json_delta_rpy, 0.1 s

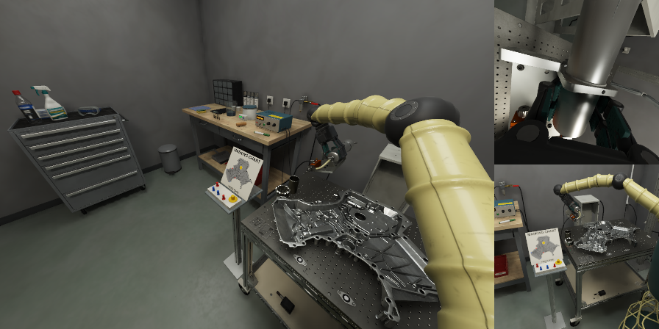R 902 -371 225, -42 -49 -77, -49 -59 64, 51. Base. Camera 142 7 616, 85 8 -52, 9 -100 0

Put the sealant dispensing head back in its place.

{"arm": {"position": {"x": 4.3, "y": 2.0, "z": -18.3}, "grip": 0.37}}
